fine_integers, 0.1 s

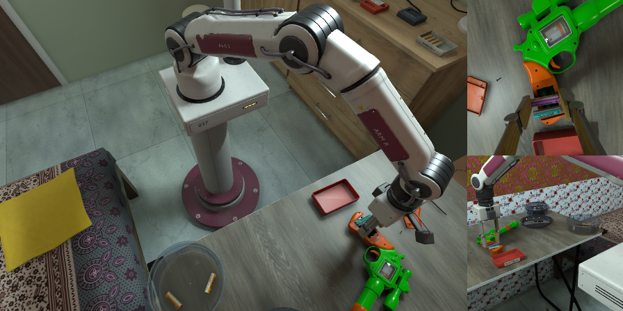R 651 238 49, 3 0 -100, 1 -100 0, 50. Camera 706 -176 781, -51 20 -84, 44 90 -5
65125,23823,4905,-31397,-191,-548,4959

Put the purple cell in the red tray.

65124,23823,6505,-31373,-190,-820,4102
